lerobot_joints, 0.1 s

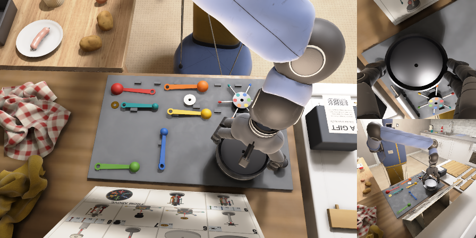R joints 117 -1 -117 75 -70 32 -83, 842 154 925, 0 0 -100, -37 -93 0, 128, tips 0 -78 177, 15 73 178, -15 73 178. Torso joints 530. Base. Camera 1040 48 1555, -37 -12 -92, -21 98 -5
{"j1.pos": 116.7, "j2.pos": -0.8, "j3.pos": -116.9, "j4.pos": 75.1, "j5.pos": -70.3, "j6.pos": 32.2, "j7.pos": -83.2, "grip.pos": 84, "thumb_x.pos": 0.0, "thumb_y.pos": -78.1, "thumb_z.pos": 177.1, "index_x.pos": 15.2, "index_y.pos": 73.1, "index_z.pos": 178.1, "middle_x.pos": -15.2, "middle_y.pos": 72.6, "middle_z.pos": 178.0, "t1.pos": 529.9, "forward.pos": 0.0, "left.pos": 0.0, "turn_left.pos": 0.0}

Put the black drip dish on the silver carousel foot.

{"j1.pos": 116.3, "j2.pos": -0.7, "j3.pos": -116.9, "j4.pos": 75.4, "j5.pos": -70.1, "j6.pos": 31.8, "j7.pos": -83.0, "grip.pos": 75, "thumb_x.pos": 0.0, "thumb_y.pos": -57.0, "thumb_z.pos": 179.9, "index_x.pos": 15.2, "index_y.pos": 57.8, "index_z.pos": 179.8, "middle_x.pos": -15.2, "middle_y.pos": 56.5, "middle_z.pos": 179.9, "t1.pos": 529.9, "forward.pos": 0.0, "left.pos": -0.1, "turn_left.pos": 0.0}
